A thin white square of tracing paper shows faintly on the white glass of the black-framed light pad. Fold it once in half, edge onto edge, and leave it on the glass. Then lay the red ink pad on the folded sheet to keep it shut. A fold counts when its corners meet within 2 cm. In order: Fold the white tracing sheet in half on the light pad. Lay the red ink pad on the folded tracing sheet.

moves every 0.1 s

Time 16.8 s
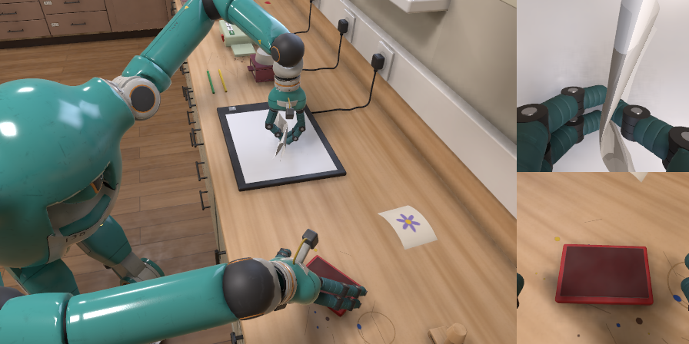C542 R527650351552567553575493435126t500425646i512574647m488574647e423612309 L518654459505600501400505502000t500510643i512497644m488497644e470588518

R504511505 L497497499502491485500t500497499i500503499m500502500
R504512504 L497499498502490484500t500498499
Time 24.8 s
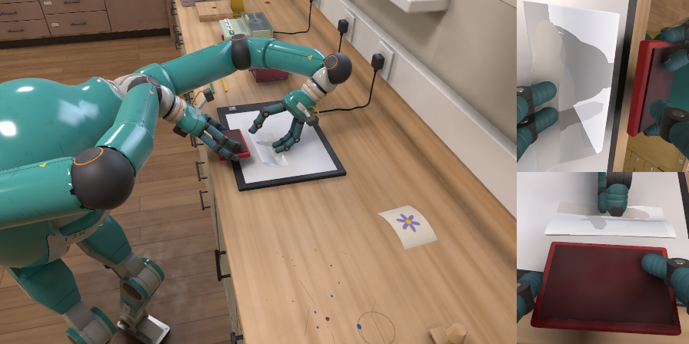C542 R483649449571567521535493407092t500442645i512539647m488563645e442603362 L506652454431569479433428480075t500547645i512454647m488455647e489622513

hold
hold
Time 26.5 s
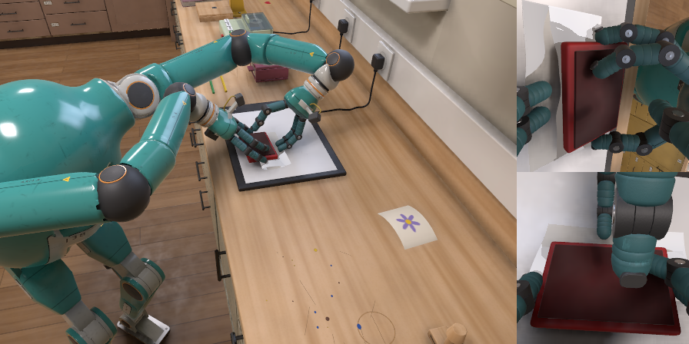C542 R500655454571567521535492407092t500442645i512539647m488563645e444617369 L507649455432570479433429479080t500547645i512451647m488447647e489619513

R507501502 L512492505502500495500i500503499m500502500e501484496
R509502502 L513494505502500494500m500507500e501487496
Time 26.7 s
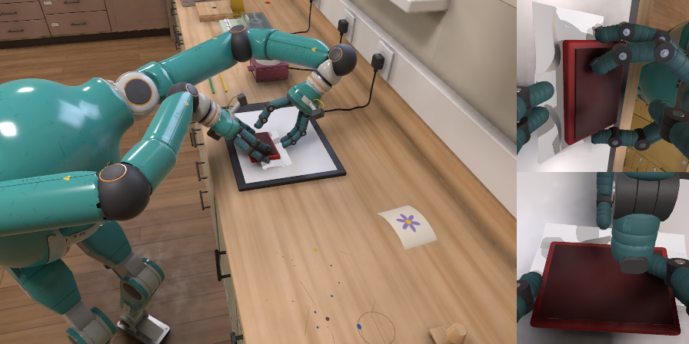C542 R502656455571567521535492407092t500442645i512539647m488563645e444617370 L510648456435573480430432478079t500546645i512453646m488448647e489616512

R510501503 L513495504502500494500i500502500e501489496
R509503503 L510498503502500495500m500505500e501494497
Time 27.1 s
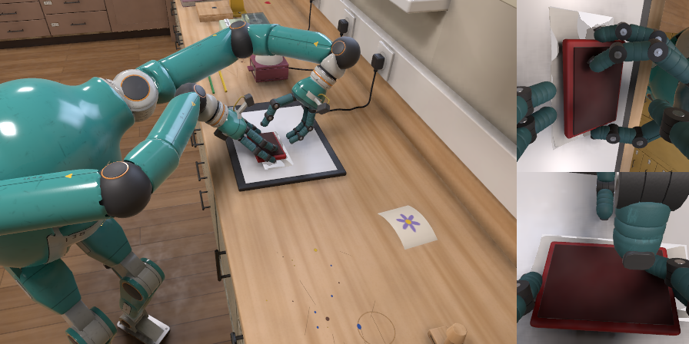C542 R506657456571567521535492407092t500442645i512539647m488563645e444617372 L513647457439577481426436477075t500547645i512455646m488454647e489612511

R503505501 L500500500
R501506500
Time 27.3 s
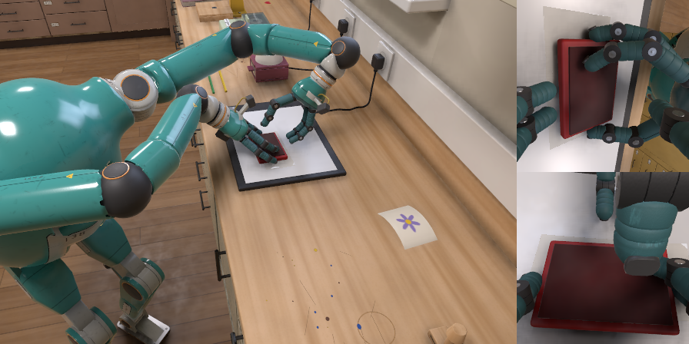C542 R506658456571567521535493407092t500442645i512539647m488563645e444618372 L513647457439577481426436477075t500547645i512455646m488454647e489612511

R500506500
R499507500
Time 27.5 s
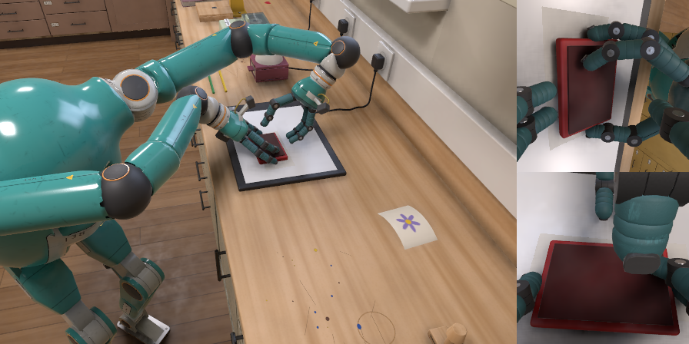C542 R506658456572566522535493407092t500442645i512539646m488563645e444619372 L513647457439577481426436477075t500547645i512455646m488454647e489612511

hold
Rt500518500i500497500
hold
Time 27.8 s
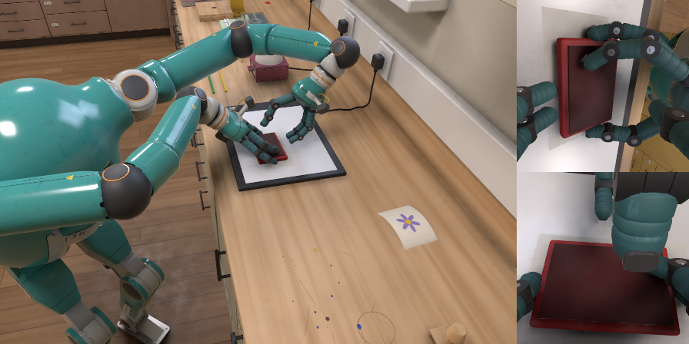C542 R506658456572566521534493406092t500442645i512540646m488563645e444619372 L513647457439577481426436477075t500547645i512455646m488454647e489612511

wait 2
R500503500t500514501i500500501m500479502
R500500500t500501504i500512503m500492504
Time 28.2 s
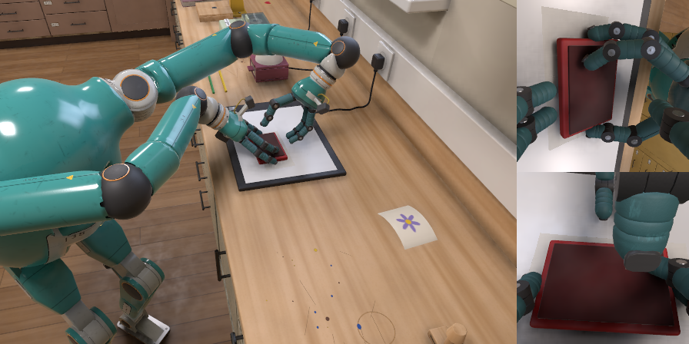C542 R506658456572566521534493406092t500442645i512540646m488563645e444619372 L513647457439577481426436477075t500547645i512455646m488454647e489612511

R500499500t500488502i500527502m500503503
R499498500t500486501i500532500m500509502 L500498500
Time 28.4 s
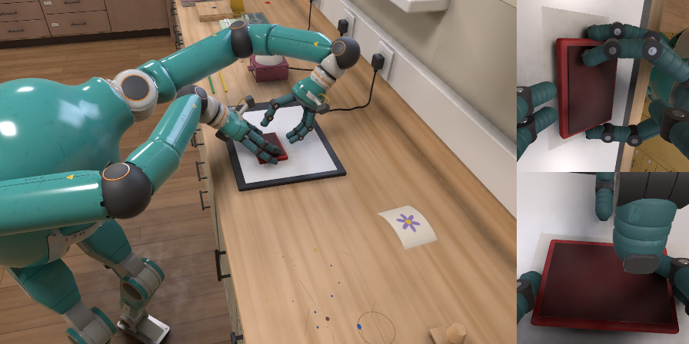C542 R506658456572566521535493406100t500439647i512550649m488564647e444618372 L513647457439577481426436477075t500547645i512455646m488454647e489612511

R496493499t500487499i500524498m500510500 L501490500501500497500e497490500
R494488498t500489498m500508499 L503481501502500494500e496482499
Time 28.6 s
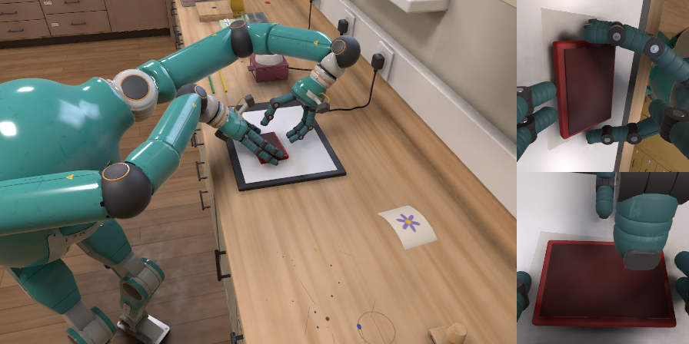C542 R505657456571567521535493407124t500429647i512569648m488571647e444618372 L514646457440578482426437477075t500547645i512455646m488454647e489611511

R493487498t500494498m500503499 L503478501502500493500e495483500
R493488498t500498499 L502482500502500494500e495485500
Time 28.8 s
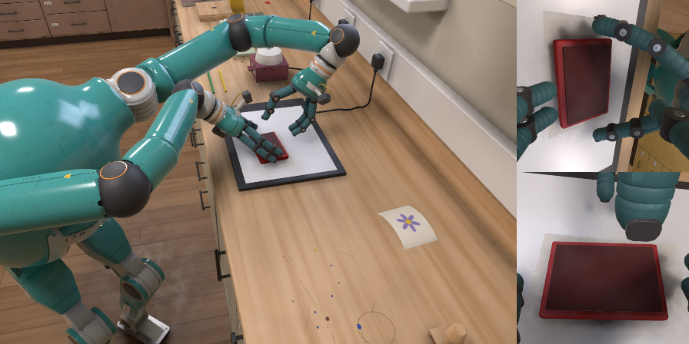C542 R504654455571567521535493407126t500424646i512574647m488574647e444616371 L514641457444581483422442476075t500547645i512455646m488454647e488607511

R493490498t500501500 L502485501502500494500e497487499
R494490498t500501500 L502484501502500494500e496486499
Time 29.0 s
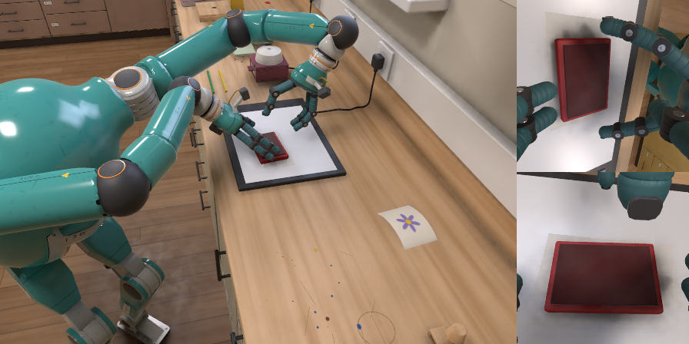C542 R502651455571567521535493407126t500424646i512574647m488574647e444615370 L515638458448584484420446475075t500547645i512455646m488454647e487604511

R493489498 L502483500502500495500e496485498
R489484496 L502483500501500495500e496484498
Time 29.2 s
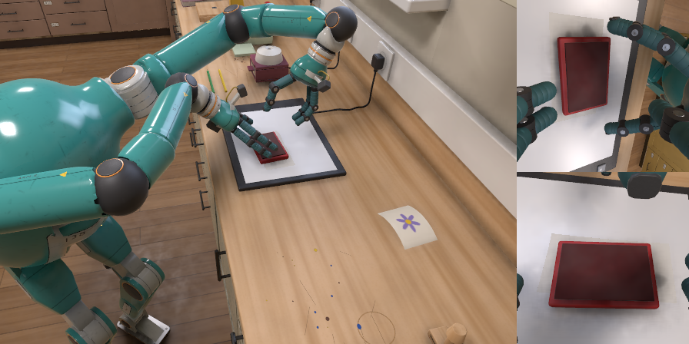C542 R501649455571567521535493407126t500425646i512574647m488574647e444613370 L516634458451586485418449474075t500547645i512455646m488454647e486601510

R484477494 L502483501501500495500e495485499
R480472494 L501487501501500496500e496488499
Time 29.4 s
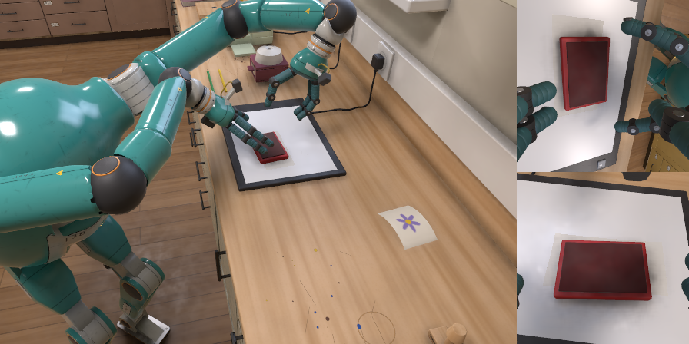C542 R499646454571567521535493407126t500425646i512574647m488574647e443611368 L516632458454587486416452474075t500547645i512455646m488454647e485598510

R479471494 L500493500
R482476494e497483495 L500499500501500499500
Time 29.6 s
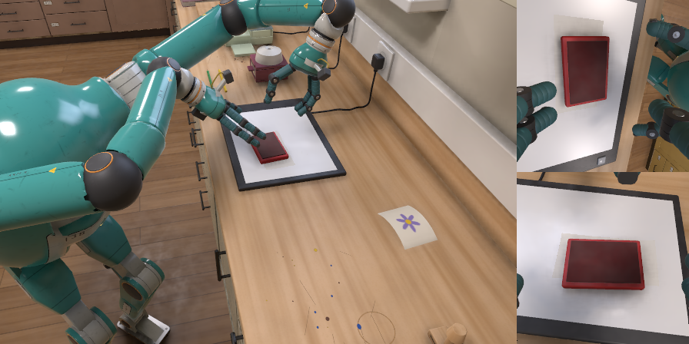C542 R493638452571567522535493407126t500425646i512574647m488574647e443607366 L516629458456589486415454474075t500547645i512455646m488454647e485596510

R488483495e497486496
R493490498 L500500500
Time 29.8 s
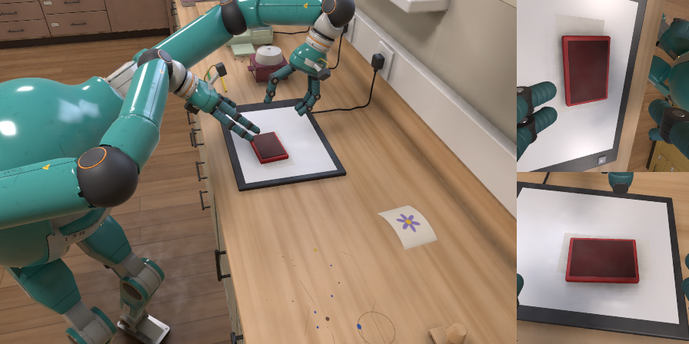C542 R490635451572567521535493407126t500425646i512574647m488574647e442604365 L516629458457589487415455473075t500547645i512455646m488454647e485596510

hold
hold
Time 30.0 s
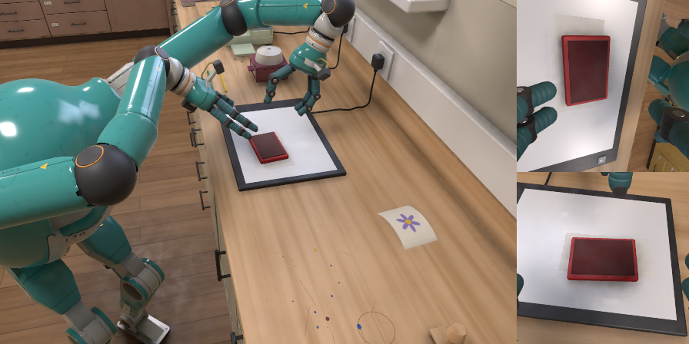C542 R489633451571567522535493407126t500425646i512574647m488574647e442603365 L516629458457589487415455473075t500547645i512455646m488454647e485596510

hold
hold
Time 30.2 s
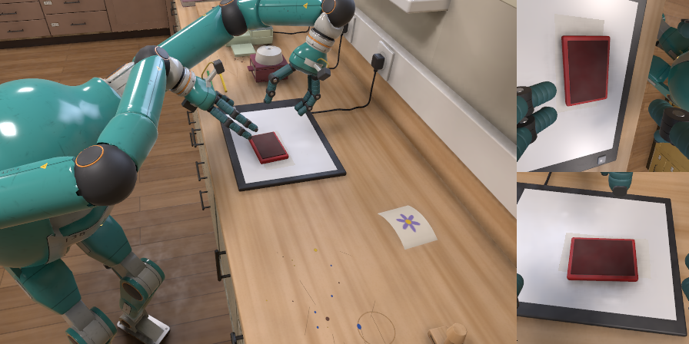C542 R489633451571567521535493407126t500425646i512574647m488574647e442603365 L516629458457589487415455473075t500547645i512455646m488454647e485596510

R500500500
hold
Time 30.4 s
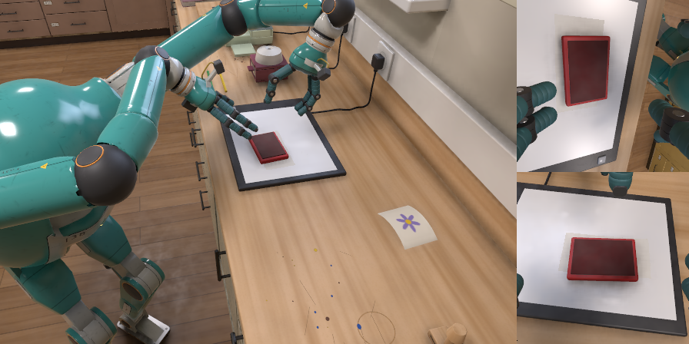C542 R489633451571567521535493407126t500425646i512574647m488574647e442603365 L516629458457589487415455473075t500547645i512455646m488454647e485596510

hold
hold
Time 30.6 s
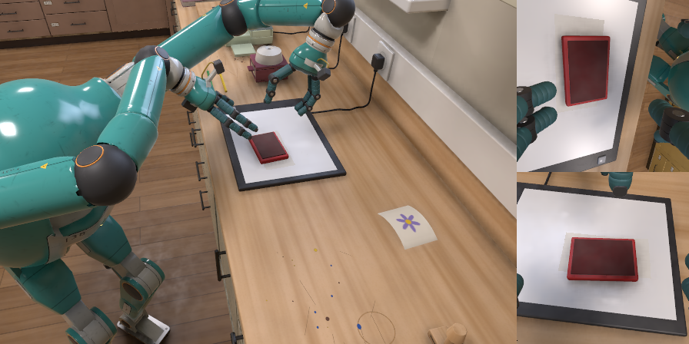C542 R489633451571567521535493407126t500425646i512574647m488574647e442603365 L516629458457589487415455473075t500547645i512455646m488454647e485596510

hold
hold
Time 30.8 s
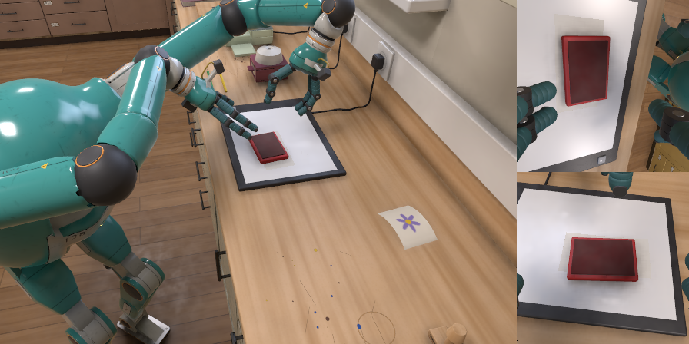C542 R489633451571567521535493407126t500425646i512574647m488574647e442603365 L516629458457589487415455473075t500547645i512455646m488454647e485596510

done
